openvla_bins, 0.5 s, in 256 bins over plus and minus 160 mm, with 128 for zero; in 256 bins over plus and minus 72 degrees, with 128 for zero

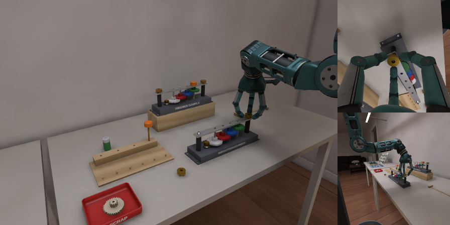R 303 3 843, 4 92 40, -43 37 -82, 34, tips 0 -26 153, 22 13 152, -22 12 153. Base. Camera 1257, -3 -92 -40

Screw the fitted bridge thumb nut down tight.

128 128 129 126 82 108 59 128 128 128 128 128 128 128 128 128 128 128 128
